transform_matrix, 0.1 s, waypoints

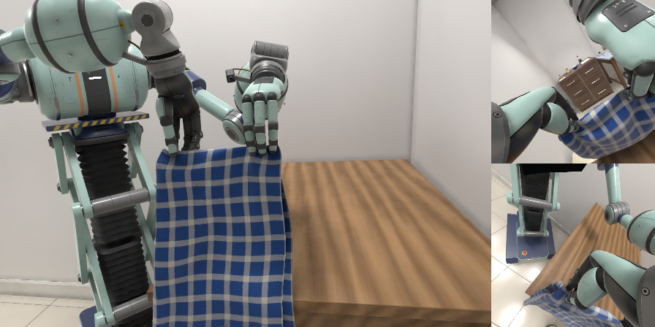R 594 23 995, 32 -22 -92, -65 66 -38, 0, tips 14 32 125, 21 46 124, 3 48 126, -13 47 122. L 696 128 996, 20 -20 -96, -70 65 -29, 0, tips 15 -47 124, 20 -60 125, 4 -56 125, -13 -52 122. Camera 1162 -198 1117, -81 53 -25, 56 83 -8
right matrix: -0.690 -0.649 0.320 0.594 -0.721 0.658 -0.218 0.023 -0.069 -0.381 -0.922 0.995; gripper: 0.000; thumb: 0.014 0.032 0.125; index: 0.021 0.046 0.124; middle: 0.003 0.048 0.126; ring: -0.013 0.047 0.122
left matrix: -0.682 -0.703 0.203 0.696 -0.731 0.651 -0.203 0.128 0.011 -0.287 -0.958 0.996; gripper: 0.000; thumb: 0.015 -0.047 0.124; index: 0.020 -0.060 0.125; middle: 0.004 -0.056 0.125; ring: -0.013 -0.052 0.122

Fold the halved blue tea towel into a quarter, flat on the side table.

right matrix: -0.693 -0.658 0.295 0.577 -0.718 0.667 -0.199 0.040 -0.066 -0.350 -0.935 0.982; thumb: 0.020 0.074 0.104; index: 0.018 0.026 0.113; middle: 0.005 0.036 0.119; ring: -0.013 0.048 0.122
left matrix: -0.684 -0.706 0.185 0.679 -0.730 0.656 -0.191 0.145 0.014 -0.266 -0.964 0.984; thumb: 0.020 -0.083 0.102; index: 0.020 -0.038 0.116; middle: 0.005 -0.044 0.119; ring: -0.013 -0.053 0.122
